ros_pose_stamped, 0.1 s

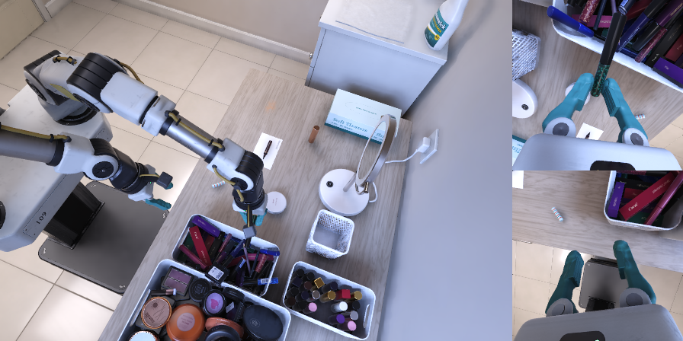R 412 40 944, 45 19 -87, 40 -92 0, 38. L 627 79 905, 21 -11 -97, -97 -13 -20, 11. Camera 675 -181 1640, -11 47 -88, 93 36 7
right_pose: {position: {x: 0.4116, y: 0.0397, z: 0.9437}, orientation: {x: -0.948, y: -0.198, z: -0.246, w: 0.051}}
right_gripper: {position: 0.0380}
left_pose: {position: {x: 0.6271, y: 0.0787, z: 0.9047}, orientation: {x: -0.743, y: 0.659, z: -0.117, w: 0.028}}
left_gripper: {position: 0.0105}

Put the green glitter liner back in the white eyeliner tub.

right_pose: {position: {x: 0.4111, y: 0.0400, z: 0.9438}, orientation: {x: -0.948, y: -0.198, z: -0.246, w: 0.051}}
left_pose: {position: {x: 0.6540, y: 0.0372, z: 0.8965}, orientation: {x: -0.725, y: 0.674, z: -0.134, w: 0.041}}
left_gripper: {position: 0.0001}
